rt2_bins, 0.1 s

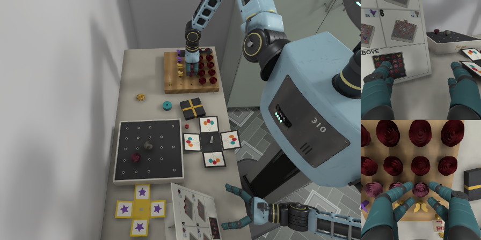R 133 -569 838, 0 0 -100, 34 94 0, 28, tips 18 -22 131, 19 22 131, -19 22 131, -19 -22 131. L 274 63 816, 80 -54 -26, -56 -83 0, 112, tips 19 66 131, 19 -66 131, -19 -66 131, -19 66 131. Base. Camera 483 142 1642, -20 -49 -85, -92 39 -1

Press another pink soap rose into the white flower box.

0 128 128 126 128 128 128 191 128 128 128 128 128 128 128 128 128 128 128 128 128 128 128 128 128 128 0 128 128 128 128 128 128 128 128 128 128 128 128 128 128 128
